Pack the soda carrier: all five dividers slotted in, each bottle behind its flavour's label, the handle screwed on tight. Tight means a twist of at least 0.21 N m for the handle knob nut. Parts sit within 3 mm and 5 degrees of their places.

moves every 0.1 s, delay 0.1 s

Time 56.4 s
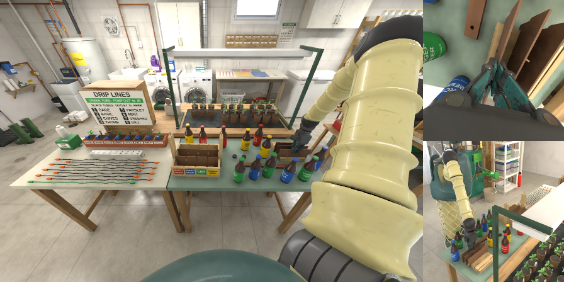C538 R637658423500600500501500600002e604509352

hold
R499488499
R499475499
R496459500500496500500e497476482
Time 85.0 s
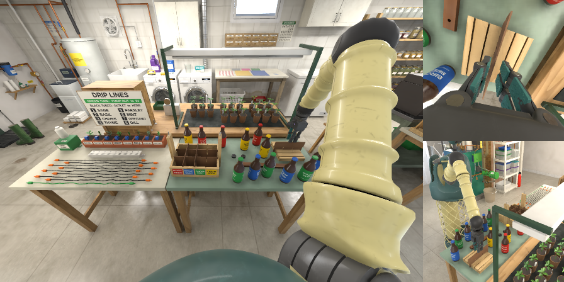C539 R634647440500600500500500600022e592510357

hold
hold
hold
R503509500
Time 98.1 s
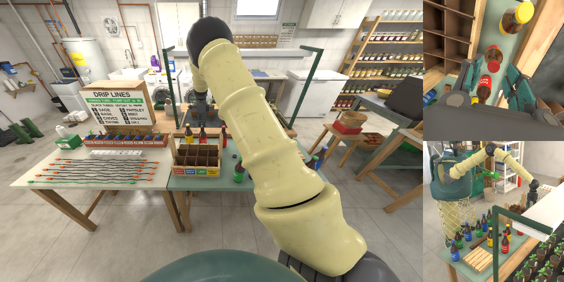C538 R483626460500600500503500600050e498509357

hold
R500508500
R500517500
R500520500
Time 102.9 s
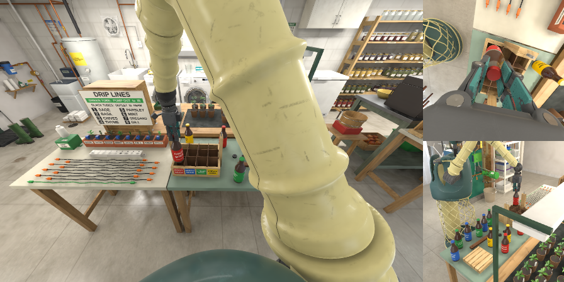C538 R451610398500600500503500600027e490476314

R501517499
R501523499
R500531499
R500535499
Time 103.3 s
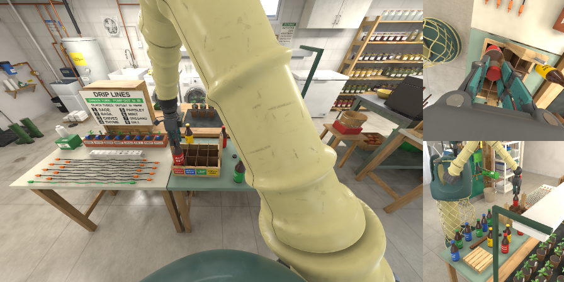C538 R451621398500600500503500600027e487480319

R500529499
R500518499
R501508499
hold
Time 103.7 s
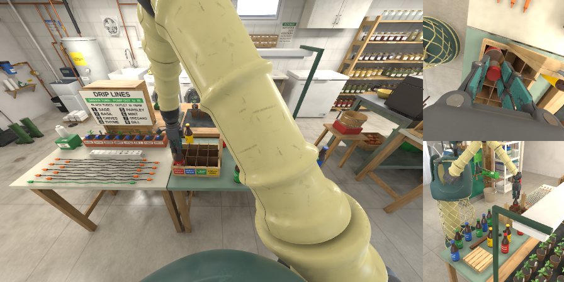C538 R451631398500600500503500600027e485485324

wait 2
R500498499
R500500499
R500501499
R500502499500500499515
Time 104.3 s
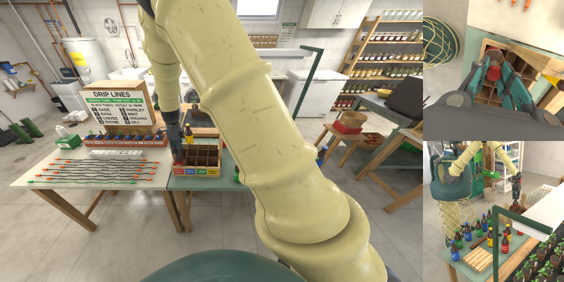C538 R451632398500600500503500600027e485485324

R500501499500500499514
R500500499500500500500
hold
hold
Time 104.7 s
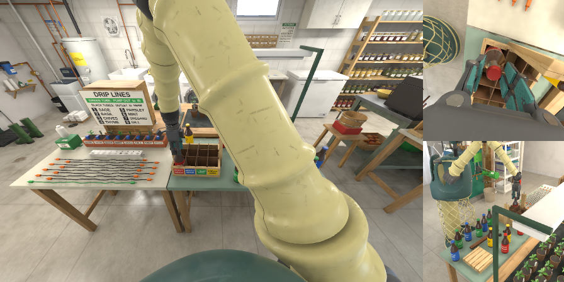C538 R451632398500600500503500600041e484485324

R500500500
hold
hold
R500488500
R501476503
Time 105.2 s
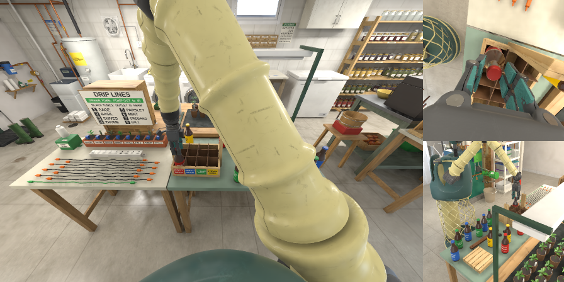C538 R451632398500600500503500600041e484485323

R502466511e512488494
R504465522
R506473536
R508486546500500500509
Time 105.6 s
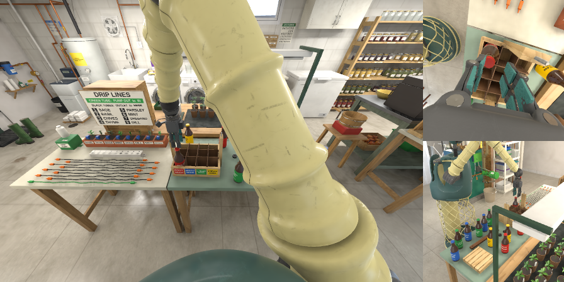C538 R452618405500600500503500600041e489481323

R507497550
R507502551
R506504552
R505504553
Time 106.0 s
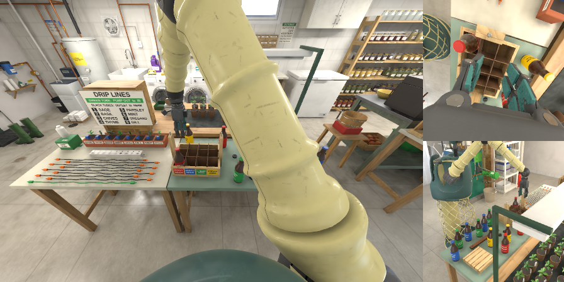C538 R455616426500600499503501600050e492491337

R503504551e506530534
R502503551e507532533
R501502551e504535532
R500503549e503537531
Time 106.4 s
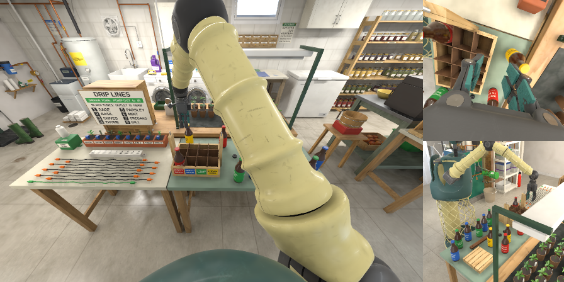C538 R457617449500600499503501600050e494505351

R499509541
R499515530
R499518516
R498517505
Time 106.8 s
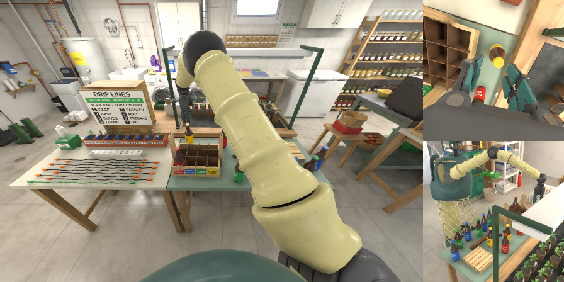C539 R457622465500600499503501600050e494519361

R498511499
R499506499
hold
hold
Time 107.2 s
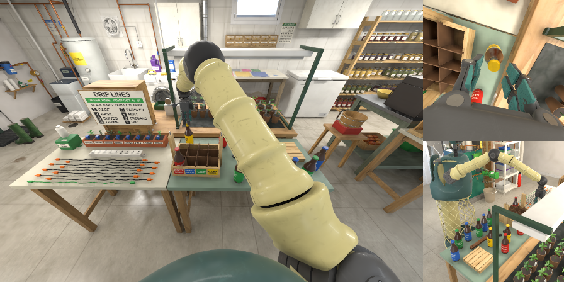C538 R456626466500600500503500600050e494520362

hold
hold
hold
R499509499
R499517500
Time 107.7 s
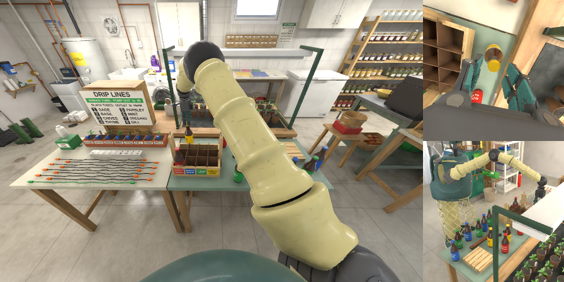C538 R456629466500600500503500600050e494521362

R499520500
R499517500
R500510499
hold
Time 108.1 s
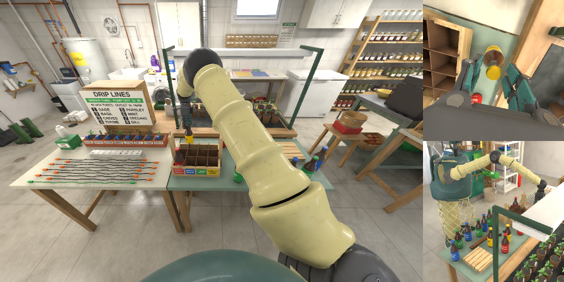C538 R456635466500600500503500600050e493525363

hold
R500499500500500500460
R500500500500500500460
R500500499500500500460
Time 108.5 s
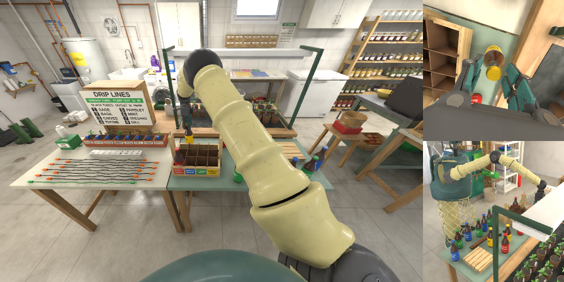C538 R456635466500600500503500600026e493525364

R499500499500500500469
hold
hold
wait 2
R500488499
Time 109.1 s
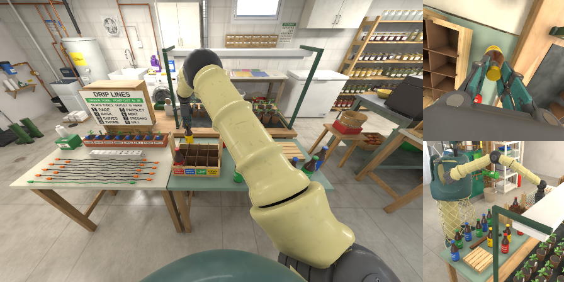C538 R456634465500600500503500600026e493525363

R501475498
R503460495
R507451490
R511451482
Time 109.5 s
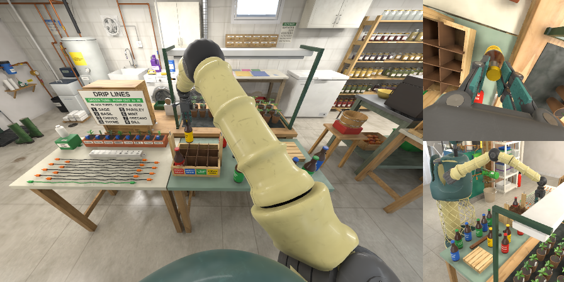C539 R458621463500600500503500600026e494515359

R516457473
R521468466e514455473
R524476461e516456471
R526485458e515460471
